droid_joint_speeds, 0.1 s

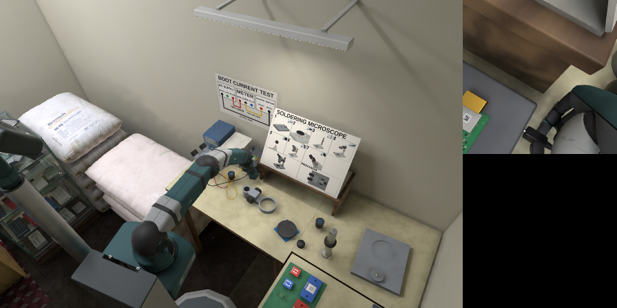R joints 7 84 48 37 109, 753 -58 851, 41 52 -75, -23 -73 -64, 0, tips 17 35 106, 19 55 108, 6 45 62. Torso joints 809. Base. Camera -246 -501 2156, 61 33 -72, 38 -92 -9

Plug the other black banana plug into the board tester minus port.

[0.00, -0.02, 0.04, -0.02, 0.00, 1.00, -0.016, 0.001, -0.011, -0.001, -0.009, -0.009, 0.000, 0.000, 0.000, 0.000, 0.000, 0.000, 0.00]
